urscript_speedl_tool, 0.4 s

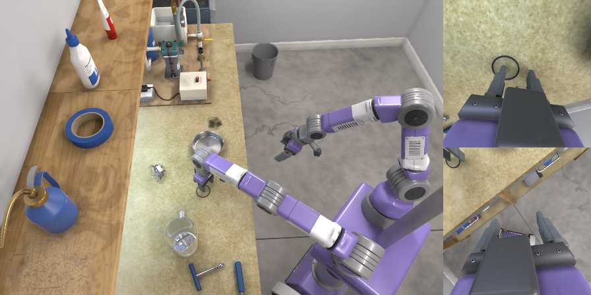R 233 1081 695, -39 91 16, 38 0 93, 80. L -83 1221 609, 0 100 0, 60 0 80, 46. Camera 1245, -1 84 55, 100 1 0

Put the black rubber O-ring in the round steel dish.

speedl(in_tool([0.000, 0.000, 0.000, 0.00, 0.00, 0.00]), a=5) # right
rq_move(38) # right
speedl(in_tool([0.000, 0.006, 0.026, 0.00, 0.00, 0.00]), a=5) # left
rq_move(151) # left
